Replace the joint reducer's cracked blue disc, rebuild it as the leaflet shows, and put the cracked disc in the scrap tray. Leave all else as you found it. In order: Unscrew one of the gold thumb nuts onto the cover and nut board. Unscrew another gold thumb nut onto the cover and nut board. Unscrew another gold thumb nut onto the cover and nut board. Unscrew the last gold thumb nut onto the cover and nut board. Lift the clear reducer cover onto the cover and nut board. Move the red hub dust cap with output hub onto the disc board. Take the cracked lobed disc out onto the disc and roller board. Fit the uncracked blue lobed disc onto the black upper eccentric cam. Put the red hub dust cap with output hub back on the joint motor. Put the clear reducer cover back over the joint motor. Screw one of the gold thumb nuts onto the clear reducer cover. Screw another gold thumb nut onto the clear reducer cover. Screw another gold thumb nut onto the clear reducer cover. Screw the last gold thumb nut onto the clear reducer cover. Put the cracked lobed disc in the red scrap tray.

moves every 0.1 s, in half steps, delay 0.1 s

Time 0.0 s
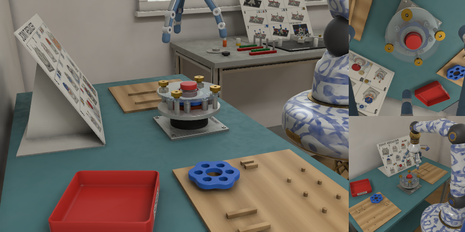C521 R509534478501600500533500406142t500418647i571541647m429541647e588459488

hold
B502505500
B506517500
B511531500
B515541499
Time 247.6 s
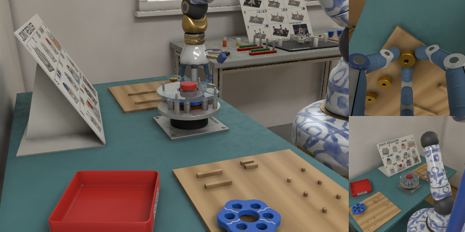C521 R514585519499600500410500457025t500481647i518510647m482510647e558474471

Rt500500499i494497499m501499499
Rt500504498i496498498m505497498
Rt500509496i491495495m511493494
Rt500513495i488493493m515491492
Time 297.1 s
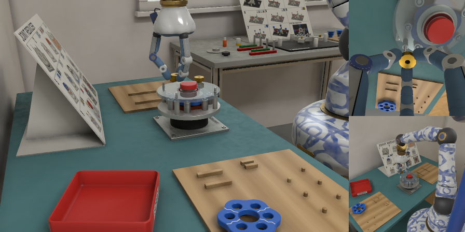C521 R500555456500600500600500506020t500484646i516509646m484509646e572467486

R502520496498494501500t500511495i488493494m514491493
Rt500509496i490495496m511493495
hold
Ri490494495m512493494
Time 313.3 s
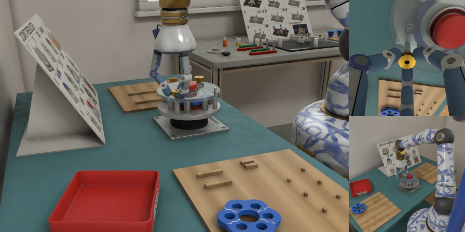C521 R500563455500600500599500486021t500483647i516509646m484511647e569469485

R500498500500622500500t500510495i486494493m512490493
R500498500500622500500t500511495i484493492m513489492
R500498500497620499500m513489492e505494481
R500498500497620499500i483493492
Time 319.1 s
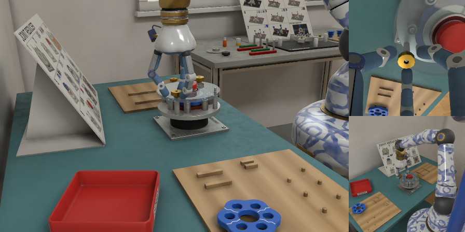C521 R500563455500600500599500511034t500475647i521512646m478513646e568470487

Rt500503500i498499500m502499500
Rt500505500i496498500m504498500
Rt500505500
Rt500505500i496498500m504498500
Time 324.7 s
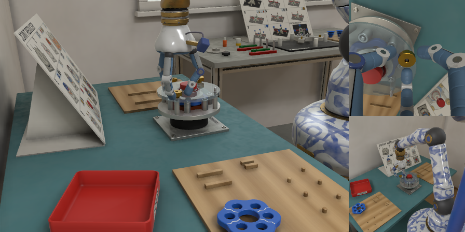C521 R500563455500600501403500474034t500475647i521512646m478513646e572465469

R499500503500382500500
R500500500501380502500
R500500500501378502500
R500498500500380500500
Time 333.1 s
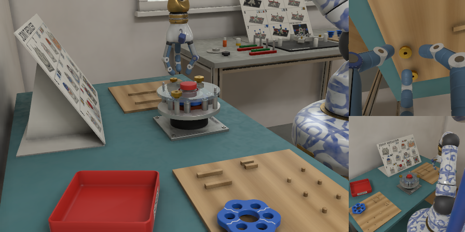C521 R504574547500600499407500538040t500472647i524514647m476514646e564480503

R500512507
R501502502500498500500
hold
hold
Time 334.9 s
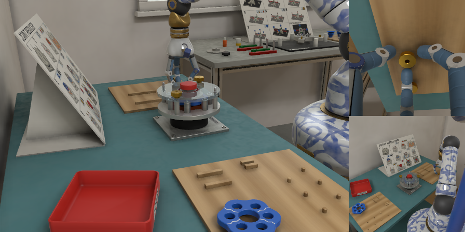C521 R504585549500600500404500528033t500475647i521512647m478513646e561484506

Rt500505500i495497500m504498500
Rt500505500i495497500m504498500
Rt500505500i495497500m504497500
Rt500503500i499500499m499500500
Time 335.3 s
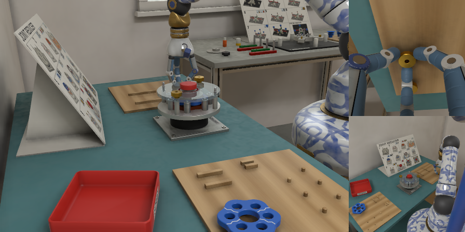C521 R504585549500600500404500528023t500481647i516509647m482511647e561484506

Rt500505498i493496496m506496497
Rt500509495i486492492m513493493
Rt500513493i482489490m518490490
Rm517491491
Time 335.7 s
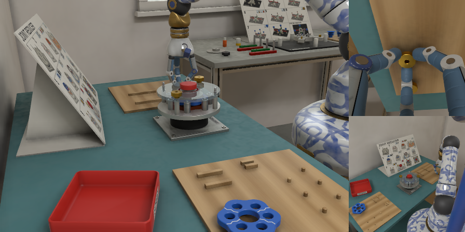C521 R504585549500600500404500528021t500483647i515509647m482510646e561484506

R500496500t500512494i484491491
R500492500
R500484500
R500476500
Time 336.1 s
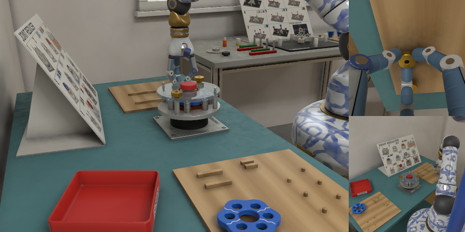C521 R504584549500600500404500528020t500483646i514509646m483510646e562484506

R500478500
R500488500
hold
hold
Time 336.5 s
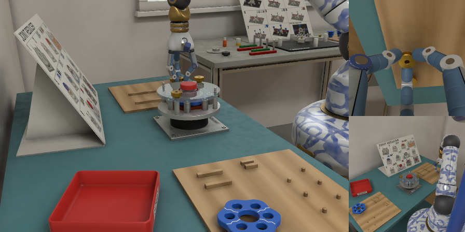C521 R504581549500600500404500528020t500483646i514509646m483510646e562482505

R498488485500482500500
R493474466500460500500
R491464447500432500500
R489460432500408500500
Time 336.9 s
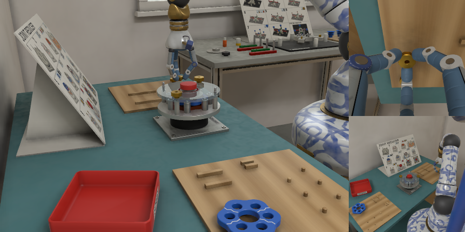C521 R503578546500600500401500515020t500483646i514509646m483510646e564480504

R489458425502396499500
R489458425502394499500
R486458424500390500500
R488458423499390498500
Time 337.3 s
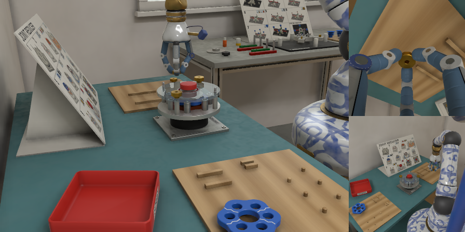C521 R501569531500600501417500445020t500483646i514509646m483510646e569474499

R489460425499392498500
R489462425499390498500
R486462424500390500500e515490493
R485464422500392500500
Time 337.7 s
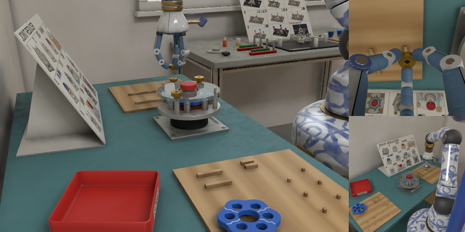C521 R498561514500600500484500401020t500483646i514509646m483510646e573470495

R487468421499392498500
R487474419499392498500
R486482417500392500500
R486488417498392501500
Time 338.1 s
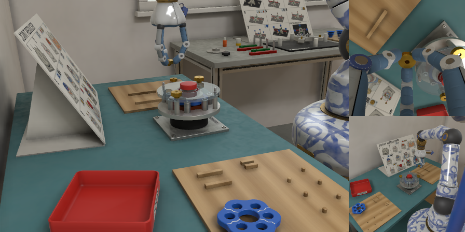C521 R496554497500600500561500421020t500483646i514509646m483510646e574469493

R487500421500404500500
R488514427500420500500
R491528451499448498500
R496532479497476499500m517492491
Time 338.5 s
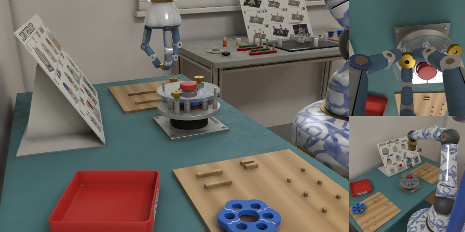C521 R493554480500600501598500480020t500483646i514509646m483510646e570470492

R500520496
R502506499
hold
hold
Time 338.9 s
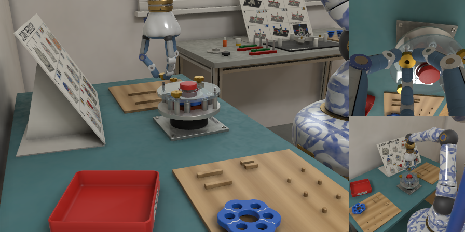C521 R492558477501600499600499491020t500483646i515508646m483510646e568472493

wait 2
R498508501
R498516504
R498520504
R500516500
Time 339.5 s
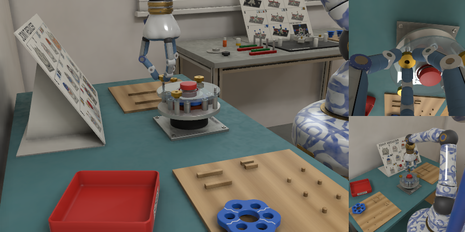C521 R492560478500600499600500490020t500483646i515508646m483510646e568472493

R500510500
R500502500501500502500
hold
hold
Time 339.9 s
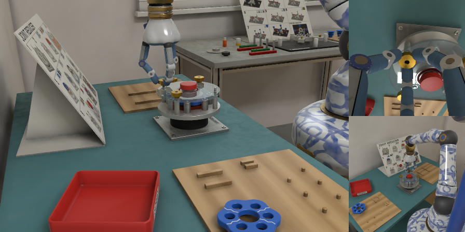C521 R492562478500600500600500490020t500483646i515508646m483511646e567473494

R500500500500548500500m516492492
R500502500500598500500
R500502500500618500500
R500500500497622499500t500511495i484493492m514491493
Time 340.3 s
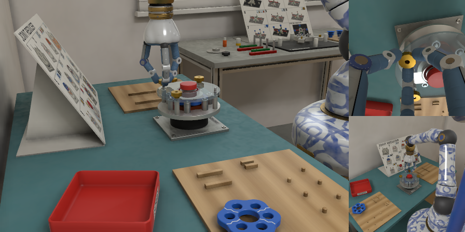C521 R492562478500600500590500457020t500484646i515508646m484511646e567472491

R500500500497622499500e499494479
R499500498500622500500
R497502499500620500500
R497502499500620500500
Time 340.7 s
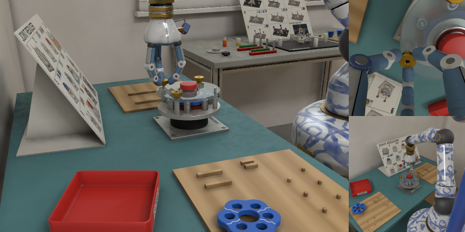C521 R492562478500600500522500403020t500484646i516508647m484511646e568470485

R497500499500618500500t500510495i482494491m513490493
R497500499498622501500
R497502499498622501500
R497502499500620500500
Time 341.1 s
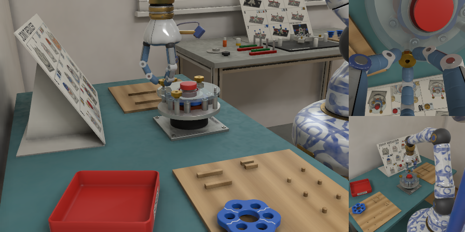C521 R492562478500600500438500422020t500483646i516508647m485510646e568468480

R498500501500620500500
R497500502500620500500
R497502502500620500500
R498502501498620501500e497500488
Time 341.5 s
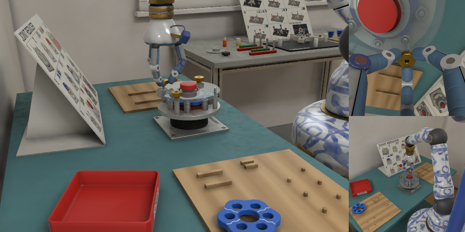C521 R492562477500600500400500500020t500483646i515508646m484510646e567468475

R499500503498622501500
R499500503500622500500
R499502503500620500500
R501502502500620500500
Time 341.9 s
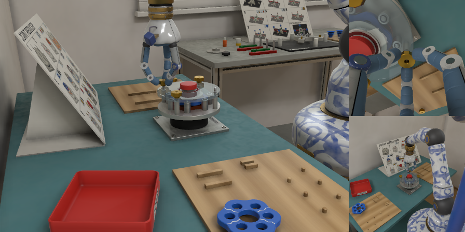C521 R492562477500600500438500578020t500482646i515508646m484509646e567468471

R501500502500620500500
R501502502500620500500
R503502501500620500500
R502500499500614500500
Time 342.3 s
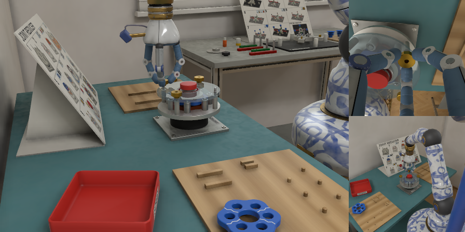C521 R492563477500600500521500598020t500482646i515508646m484509646e566468467

R502500499500570500500
R502502499500526500500
hold
hold
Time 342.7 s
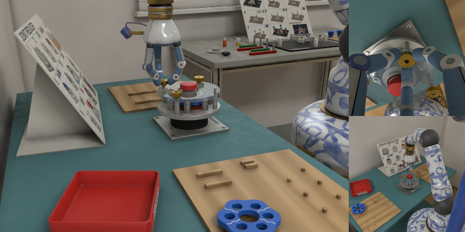C521 R492563478500600500569500572020t500482646i515508646m484509646e566468464

Rt500509496i488495494m510494495
R502500499500496500500t500503499i496498499m504498499
R502500499500494500500t500499500i501500500m499500500
R502502499500486500500t500499500i501501500m499501500
R502502499500448500500t500498500m498501500
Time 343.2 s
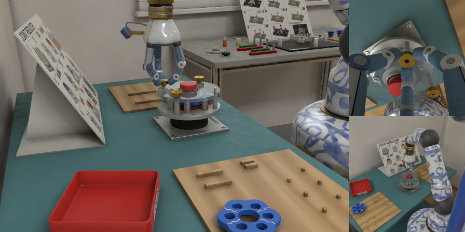C521 R492562477500600500568500573022t500481647i516508647m483510646e566468464

R500500500500406500500t500498500i501501500m498501500
R500500500500386500500t500495500i504502500m496502500
R500500500502382499500i505502499m498502500e502500527
R501500502502378499500i504502500
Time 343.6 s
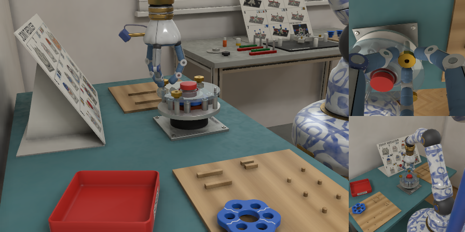C521 R492563477500600500517500599027t500478647i518510647m481511646e566468467

R499500503500378500500i502501500m499501500
R500500500500382500500
R500500500500380500500
R500500500500378500500
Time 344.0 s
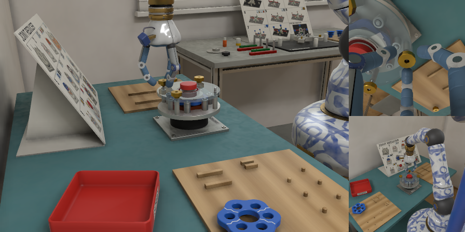C521 R492563477500600500433500575033t500475647i522512647m479513646e567468472

R498500501502380499500
R500500500502380499500
R500500500500380500500
R500500500500378500500
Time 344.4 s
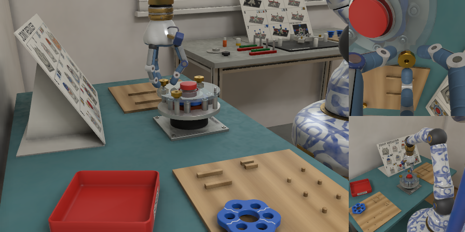C521 R492563477500600501400500495034t500475647i522512647m479513646e567468475

R500500500500378500500
R500498500500380500500
R501498502500380500500e501504528
R501500502503382501500
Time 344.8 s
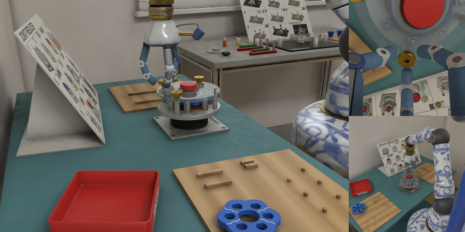C521 R492563477500600500443500418034t500475647i522512647m479513646e567469480

R500502500503382501500
R500500500500378500500
R500500500500378500500
R500500500500382500500
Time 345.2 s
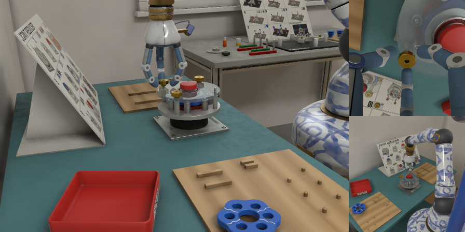C521 R492563478500600500528500404034t500475647i522512647m479513646e567470485

R500500500500380500500e499512533
R501500502501382502500
R501500502501392502500
R499498498500434500500
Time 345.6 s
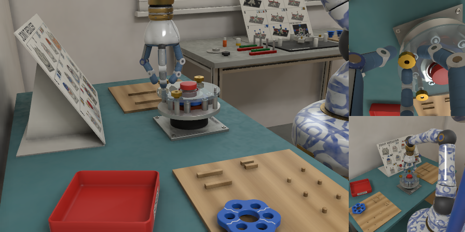C521 R492563478500600500592500462034t500475647i522512647m479513646e567472492

R500500500500474500500
hold
hold
Rt500503500i497499500m501499500
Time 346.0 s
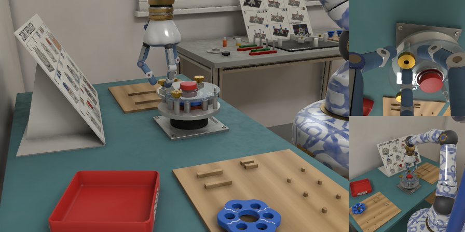C521 R492563478500600500600500491034t500475647i522512647m479513646e567473494

Rt500505500i496498500m503498500
Rt500505500i495498500
Rt500505500i496498500m503498500
Rt500505500i496498500m503498500
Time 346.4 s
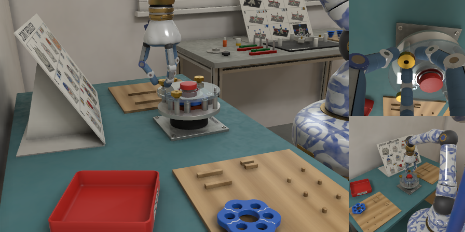C521 R492563478500600500600500491026t500480647i518510647m481511646e567473494

Rt500500499i496497500m503498501
Rt500502499i499499499m500500501
Rt500506497i494496497m505497497
Rt500511496i489494494m511494494
Rt500514494i485492491m515491491
R500500500500508500500i486492492m514492492
R500498500500550500500
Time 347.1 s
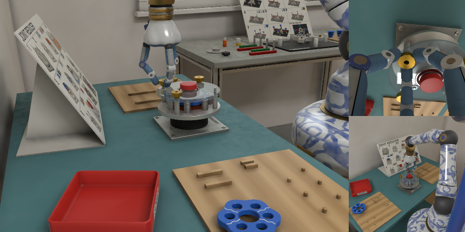C521 R492563478500600500600500491020t500482646i515509646m483510646e567473494

R500498500500594500500
R499498498499616498500m513491493
R500498500497618499500
R500498500498620501500
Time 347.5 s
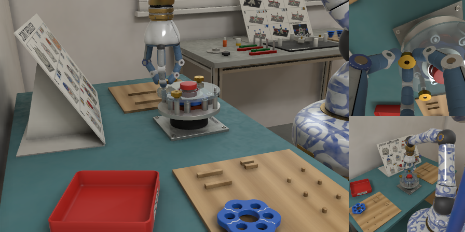C521 R492563478500600500578500437020t500483646i515508646m484511646e567471489

R500498500500622500500
R499500498500622500500
R499498498500620500500
R499498498499620498500
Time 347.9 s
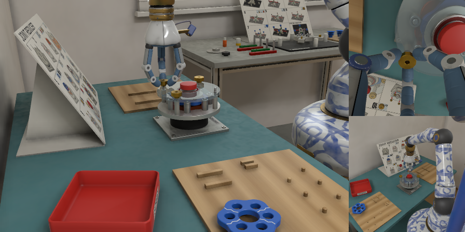C521 R492563478500600500500500400020t500483646i516509646m484511646e568469483

R498500501497620499500e498498485
R498498501498620501500i484493492m511490493
R498498501500620500500
R497500499500620500500
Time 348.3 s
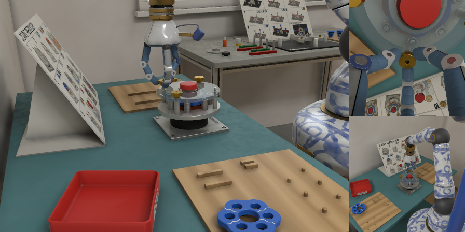C521 R492563478500600500422500438020t500483646i516508646m485511646e567468479

R498498501500622500500
R498498501500620500500
R498500501500620500500
R499498503498620501500
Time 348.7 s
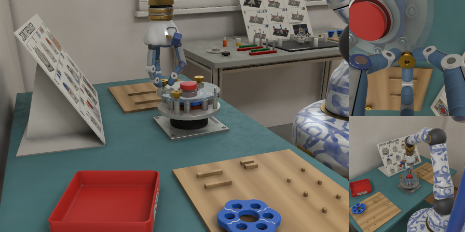C521 R492563477500600500403500522020t500483646i515508646m484510646e567468474

R499498503498620501500
R499500503500620500500
R499500503500620500500e499500487
R501498502500618500500
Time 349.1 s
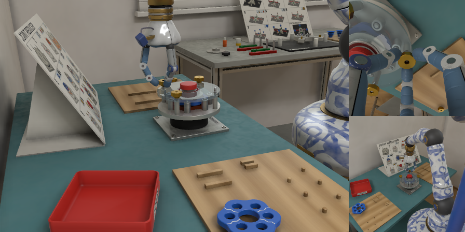C521 R492563477500600500457501590020t500483646i515509646m484510646e566468469

R501498502500620500500
R500500500500620500500
R501500502500614500500
R501498502500572500500t500512495m512490493
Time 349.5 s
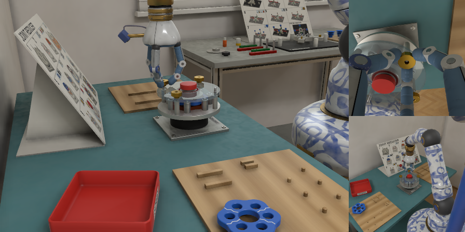C521 R492563477500600500543500590020t500483646i515509646m484510646e566468466

hold
hold
hold
hold
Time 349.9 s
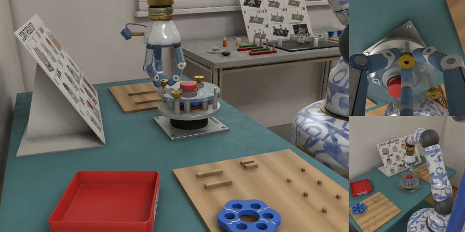C521 R492563478500600500569500573020t500482647i515509646m483509646e566468464

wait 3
Rt500506498i493496497m506495497
Rt500501500i499500500m501500500
R502498499500496500500t500499500i501500500m499500500
R502498499500486500500t500499500i501501500m499501500
R501500502502448499500t500498499i501501499m498501499
R500500500502408499500t500498499i502501499m498501499
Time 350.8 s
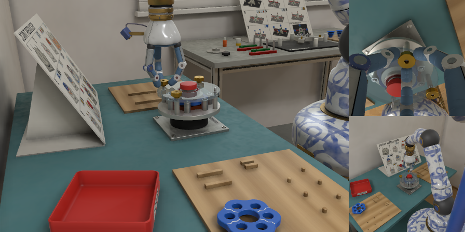C521 R492563478500600500565500576024t500480647i517510647m482510646e566468464

R500500500500388500500t500495499i504502500m496502500
R500498500500382500500m497502501
R501500502500380500500t500497500i503502501m499501501
R500500500500378500500
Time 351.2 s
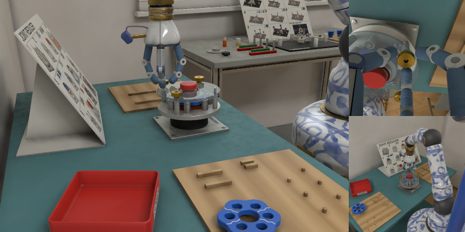C521 R492563478500600500495500600032t500476646i520511646m479512646e566468468

R500500500500380500500e504500526
R500500500503378501500
R501500502502380499500
R500500500502380499500
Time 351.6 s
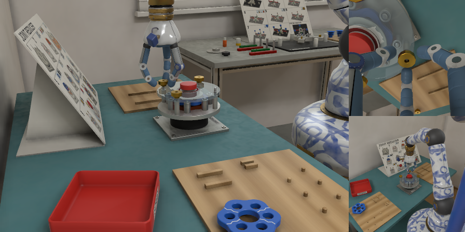C521 R492563478500600500418500558033t500475646i521512647m479512646e567468472

R500500500500378500500
R500498500500380500500
R500498500500380500500
R500500500502380499500
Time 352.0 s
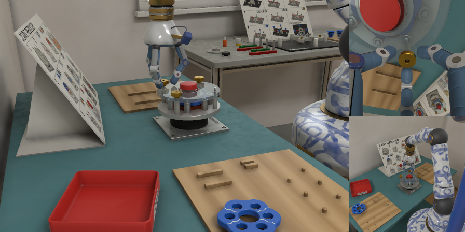C521 R492563478500600500404500472033t500475646i521512647m479512646e567468476

R501500502502380499500
R500500500500382500500e502504529
R500500500500380500500
R501500502500380500500
